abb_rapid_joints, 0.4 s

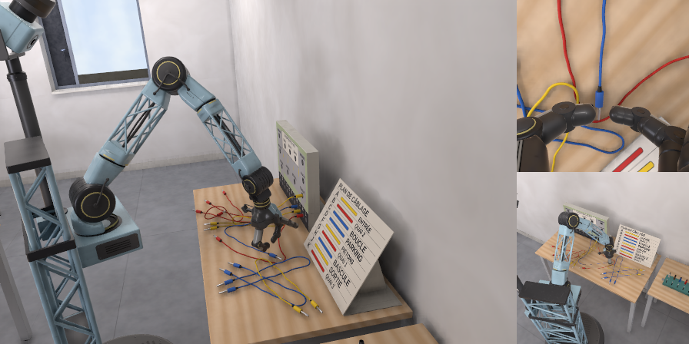R joints 1 38 -35 117 53 35 -93, 602 -264 55, 15 5 -99, 94 32 16, 16, tips 0 -21 158, 30 124 158, 0 18 160, -30 125 157. Torso joints 471. Base. Camera -82 -1439 888, 45 81 -37, 86 -51 -7
MoveAbsJ [0.7,38.0,-35.1,117.5,52.8,35.2,-92.7], vmax, fine, tool0;
g_MoveTo 16.1;
Set_thumb [0.0,-21.1,157.7];
Set_index [30.3,123.9,157.8];
Set_middle [0.0,18.3,160.0];
Set_ring [-30.3,125.1,156.6];
Set_torso [470.8];
Set_base [0.0,0.0,0.0];

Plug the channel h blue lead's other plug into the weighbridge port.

MoveAbsJ [3.2,40.6,-31.6,117.5,56.0,32.3,-95.5], vmax, fine, tool0;
g_MoveTo 16.3;
Set_thumb [0.0,-21.1,157.6];
Set_index [30.3,125.2,157.2];
Set_middle [0.0,18.6,160.1];
Set_ring [-30.3,125.2,156.9];
